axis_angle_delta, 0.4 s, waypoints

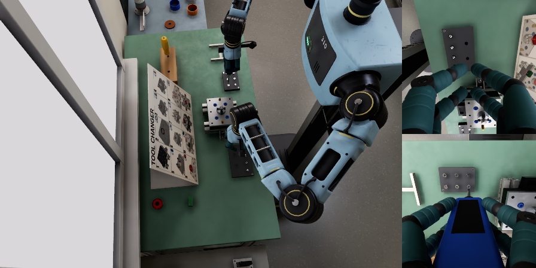R 323 -213 1019, -1 0 -100, -2 100 0, 30, tips 20 -23 129, 19 23 130, -19 26 130, -19 -26 130. L 341 146 1034, 0 1 -100, 100 -7 0, 3, tips 19 10 131, 19 -10 131, -19 -9 131, -19 10 131. Base. Camera 482 577 2106, -1 -41 -91, -100 8 -2

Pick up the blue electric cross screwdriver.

right position: 0.1 0.0 0.5; gripper: 1.5; thumb: -0.1 2.4 -1.0; index: 0.0 -3.8 -2.2; middle: 0.0 -3.8 -1.9; ring: 0.0 3.7 -1.9
left position: 0.0 0.0 0.0; gripper: 0.3; thumb: 0.0 0.0 -0.1; index: 0.0 0.1 0.0; middle: 0.0 0.0 0.0; ring: 0.0 0.0 0.0
base: 0.0 0.0 0.0
